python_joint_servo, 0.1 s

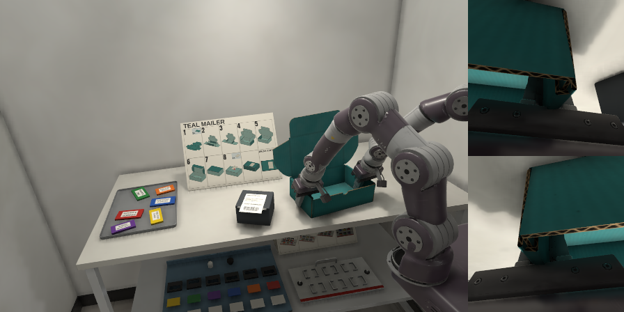R joints -33 26 21 91 -30 27 55, 494 36 23, 39 -1 -92, -5 100 -4, 15. L joints 15 12 31 101 14 13 -26, 486 288 23, 39 5 -92, -4 100 3, 14. Torso joints 606. Base. Camera -391 717 659, 89 -19 -41, -25 -96 -9
right.servo_j([-0.579, 0.461, 0.360, 1.582, -0.526, 0.464, 0.959])
right.gripper.move(0.015)
left.servo_j([0.257, 0.208, 0.546, 1.768, 0.250, 0.225, -0.456])
left.gripper.move(0.014)
torso.move(0.606)
base.move(0.000, 0.000, 0.000)

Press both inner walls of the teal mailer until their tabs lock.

right.servo_j([-0.590, 0.468, 0.396, 1.571, -0.633, 0.456, 1.064])
right.gripper.move(0.012)
left.servo_j([0.248, 0.218, 0.570, 1.779, 0.243, 0.152, -0.444])
left.gripper.move(0.011)
torso.move(0.604)
